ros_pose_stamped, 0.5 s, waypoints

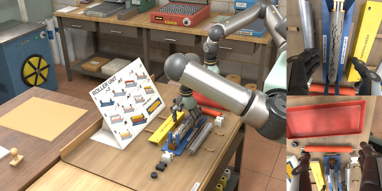R 468 -242 992, 0 0 -100, -100 0 0, 126, tips 0 -75 145, 23 75 146, 0 73 147, -23 74 146. L 487 -1 939, 0 0 -100, 100 0 0, 85, tips 0 56 145, 23 -46 147, 0 -47 147, -23 -46 147. Base. Camera -54 1201 1825, 47 -73 -49, -86 -51 -5
right_pose: {position: {x: 0.4684, y: -0.2421, z: 0.9922}, orientation: {x: -0.708, y: 0.706, z: 0.001, w: 0.001}}
right_gripper: {position: 0.1261}
right_thumb: {thumb_x: 0.0000, thumb_y: -0.0752, thumb_z: 0.1451}
right_index: {index_x: 0.0230, index_y: 0.0746, index_z: 0.1464}
right_middle: {middle_x: 0.0000, middle_y: 0.0734, middle_z: 0.1469}
right_ring: {ring_x: -0.0230, ring_y: 0.0744, ring_z: 0.1463}
left_pose: {position: {x: 0.4867, y: -0.0006, z: 0.9390}, orientation: {x: -0.707, y: -0.707, z: 0.000, w: 0.002}}
left_gripper: {position: 0.0852}
left_thumb: {thumb_x: 0.0000, thumb_y: 0.0562, thumb_z: 0.1455}
left_index: {index_x: 0.0230, index_y: -0.0464, index_z: 0.1467}
left_middle: {middle_x: 0.0000, middle_y: -0.0467, middle_z: 0.1469}
left_ring: {ring_x: -0.0230, ring_y: -0.0463, ring_z: 0.1467}
base: {forward: 0.0000, left: 0.0000, turn_left: 0.000}

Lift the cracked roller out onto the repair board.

right_pose: {position: {x: 0.4683, y: -0.2425, z: 0.9922}, orientation: {x: -0.708, y: 0.706, z: -0.001, w: -0.002}}
right_thumb: {thumb_x: 0.0000, thumb_y: -0.0753, thumb_z: 0.1451}
right_index: {index_x: 0.0230, index_y: 0.0742, index_z: 0.1466}
right_middle: {middle_x: 0.0000, middle_y: 0.0738, middle_z: 0.1467}
right_ring: {ring_x: -0.0230, ring_y: 0.0740, ring_z: 0.1465}
left_pose: {position: {x: 0.4867, y: -0.0006, z: 0.9110}, orientation: {x: -0.707, y: -0.707, z: 0.003, w: 0.002}}
left_gripper: {position: 0.0556}
left_thumb: {thumb_x: 0.0000, thumb_y: 0.0394, thumb_z: 0.1455}
left_index: {index_x: 0.0230, index_y: -0.0319, index_z: 0.1467}
left_middle: {middle_x: 0.0000, middle_y: -0.0315, middle_z: 0.1469}
left_ring: {ring_x: -0.0230, ring_y: -0.0315, ring_z: 0.1467}
base: {forward: 0.0001, left: 0.0001, turn_left: 0.000}
